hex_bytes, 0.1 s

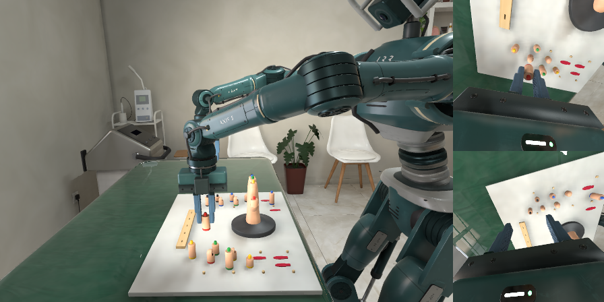R -83 262 1001, 0 100 -1, 100 0 -3, 70. L -62 317 636, 0 100 0, 100 0 -1, 19. Base. Camera 452, -1 24 97, 100 4 0

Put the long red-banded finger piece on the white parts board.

8008008008008008005E07A178D8C4800800800E6D800800800
